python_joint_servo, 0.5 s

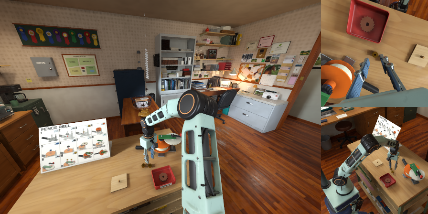R joints 37 38 41 102 -31 52 -8, 523 -51 83, 0 0 -100, -44 90 0, 39. Torso joints 330. Camera 5 98 683, 84 -37 -39, -40 -92 0
arm.servo_j([0.638, 0.661, 0.718, 1.773, -0.536, 0.913, -0.139])
arm.gripper.move(0.039)
torso.move(0.330)

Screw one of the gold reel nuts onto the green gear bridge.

arm.servo_j([0.638, 0.741, 0.722, 1.791, -0.629, 0.859, -0.228])
